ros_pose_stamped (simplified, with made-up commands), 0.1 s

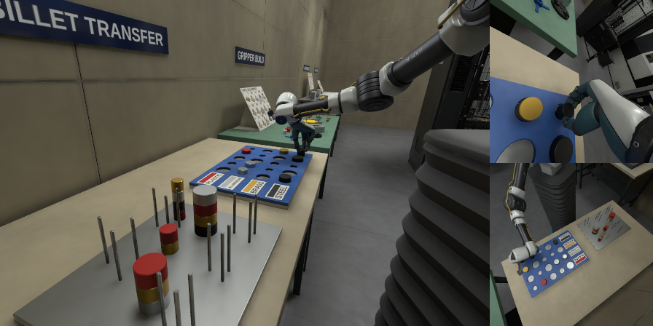R 168 -737 40, -12 15 -98, -77 -64 0, 25, tips 15 26 124, 24 68 125, 6 65 125, -10 43 56, -22 42 51. Base. Camera 463 276 339, -5 -94 -34, -100 4 3
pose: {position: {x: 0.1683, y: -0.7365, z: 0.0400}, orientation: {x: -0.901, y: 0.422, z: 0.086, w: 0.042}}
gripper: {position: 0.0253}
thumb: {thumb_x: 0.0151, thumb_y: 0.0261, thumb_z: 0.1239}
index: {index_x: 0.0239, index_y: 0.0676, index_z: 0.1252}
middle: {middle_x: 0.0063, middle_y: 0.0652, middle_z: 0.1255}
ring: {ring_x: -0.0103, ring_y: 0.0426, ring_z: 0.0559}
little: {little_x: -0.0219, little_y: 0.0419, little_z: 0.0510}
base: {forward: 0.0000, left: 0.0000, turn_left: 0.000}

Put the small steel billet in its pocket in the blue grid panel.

pose: {position: {x: 0.1685, y: -0.7364, z: 0.0342}, orientation: {x: -0.901, y: 0.422, z: 0.086, w: 0.042}}
gripper: {position: 0.0105}
thumb: {thumb_x: 0.0171, thumb_y: 0.0521, thumb_z: 0.1149}
index: {index_x: 0.0220, index_y: 0.0518, index_z: 0.1203}
middle: {middle_x: 0.0059, middle_y: 0.0540, middle_z: 0.1212}
ring: {ring_x: -0.0106, ring_y: 0.0429, ring_z: 0.0557}
little: {little_x: -0.0214, little_y: 0.0414, little_z: 0.0516}
base: {forward: 0.0000, left: 0.0001, turn_left: 0.000}
